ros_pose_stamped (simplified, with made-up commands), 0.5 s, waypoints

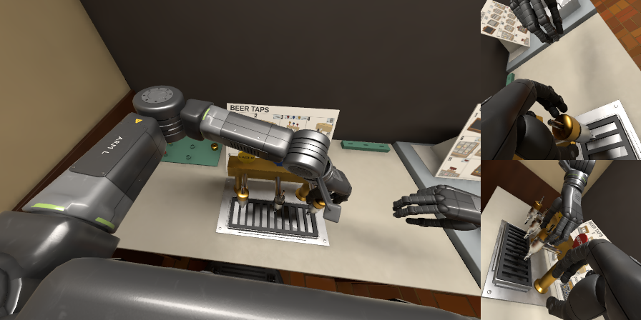R 252 -387 222, 14 38 -91, 31 86 41, 26, tips 15 26 124, 24 67 126, 7 68 126, -10 40 66, -21 39 60. L 281 -194 201, 0 1 -100, -20 98 1, 46, tips 15 -16 124, 24 -77 125, 7 -78 125, -10 -40 66, -21 -39 60. Base. Head 7 52. Camera 75 6 626, 60 8 -80, 12 -99 0
right_pose: {position: {x: 0.2517, y: -0.3868, z: 0.2222}, orientation: {x: 0.171, y: 0.963, z: 0.204, w: 0.035}}
right_gripper: {position: 0.0263}
right_thumb: {thumb_x: 0.0151, thumb_y: 0.0261, thumb_z: 0.1242}
right_index: {index_x: 0.0237, index_y: 0.0670, index_z: 0.1256}
right_middle: {middle_x: 0.0066, middle_y: 0.0677, middle_z: 0.1256}
right_ring: {ring_x: -0.0103, ring_y: 0.0402, ring_z: 0.0657}
right_little: {little_x: -0.0211, little_y: 0.0390, little_z: 0.0596}
left_pose: {position: {x: 0.2805, y: -0.1942, z: 0.2010}, orientation: {x: -0.101, y: 0.995, z: 0.004, w: 0.001}}
left_gripper: {position: 0.0461}
left_thumb: {thumb_x: 0.0151, thumb_y: -0.0161, thumb_z: 0.1245}
left_index: {index_x: 0.0237, index_y: -0.0770, index_z: 0.1254}
left_middle: {middle_x: 0.0066, middle_y: -0.0775, middle_z: 0.1254}
left_ring: {ring_x: -0.0096, ring_y: -0.0398, ring_z: 0.0656}
left_little: {little_x: -0.0210, little_y: -0.0388, little_z: 0.0596}
base: {forward: 0.0000, left: 0.0000, turn_left: 0.000}
head: {pan: 0.119, tilt: 0.902}

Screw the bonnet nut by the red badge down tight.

right_pose: {position: {x: 0.2517, y: -0.3864, z: 0.2218}, orientation: {x: 0.171, y: 0.963, z: 0.204, w: 0.035}}
right_gripper: {position: 0.0264}
right_thumb: {thumb_x: 0.0150, thumb_y: 0.0253, thumb_z: 0.1242}
right_index: {index_x: 0.0237, index_y: 0.0664, index_z: 0.1256}
right_middle: {middle_x: 0.0066, middle_y: 0.0678, middle_z: 0.1256}
right_ring: {ring_x: -0.0103, ring_y: 0.0401, ring_z: 0.0656}
right_little: {little_x: -0.0209, little_y: 0.0389, little_z: 0.0596}
left_pose: {position: {x: 0.2808, y: -0.1944, z: 0.2005}, orientation: {x: -0.523, y: 0.852, z: 0.002, w: 0.003}}
left_gripper: {position: 0.0463}
left_thumb: {thumb_x: 0.0152, thumb_y: -0.0161, thumb_z: 0.1245}
left_index: {index_x: 0.0242, index_y: -0.0768, index_z: 0.1253}
left_middle: {middle_x: 0.0066, middle_y: -0.0774, middle_z: 0.1254}
left_ring: {ring_x: -0.0096, ring_y: -0.0399, ring_z: 0.0650}
left_little: {little_x: -0.0216, little_y: -0.0396, little_z: 0.0591}
base: {forward: 0.0000, left: 0.0002, turn_left: 0.000}
head: {pan: 0.116, tilt: 0.902}
